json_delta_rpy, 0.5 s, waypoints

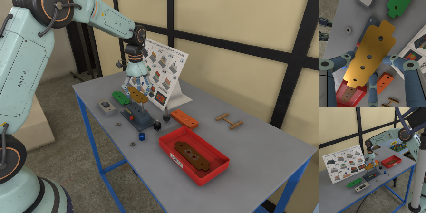R 468 276 139, -2 2 -100, 99 14 -1, 60, tips 0 -50 147, 27 16 145, -27 17 146. Base. Camera 201 -495 568, 36 76 -53, 89 -45 -4

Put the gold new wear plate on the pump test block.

{"arm": {"position": {"x": -0.3, "y": 0.5, "z": -23.5}, "rotation": {"roll": 0.0, "pitch": 0.1, "yaw": 0.0}, "grip": 0.31, "thumb": {"thumb_x": 0.0, "thumb_y": 13.0, "thumb_z": -1.5}, "index": {"index_x": -1.0, "index_y": -7.0, "index_z": -1.0}, "middle": {"middle_x": 0.5, "middle_y": -7.9, "middle_z": -1.3}}, "base": {"forward": 0.1, "left": -0.1, "turn_left": 0.0}}
